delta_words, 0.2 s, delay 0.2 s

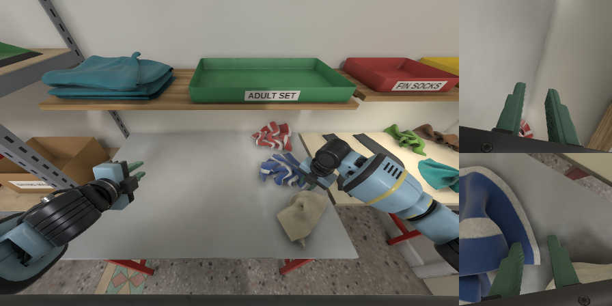R 309 530 338, 3 99 12, 66 8 -75, 28. L -275 369 290, 4 48 88, 0 -88 48, 24. Base. Head 0 46. Camera 1306, 0 72 70, 100 0 0

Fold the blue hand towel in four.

R left 2 down 2 away 3 tipaway 3 tipleft 2 close 11 L right 0 E500500
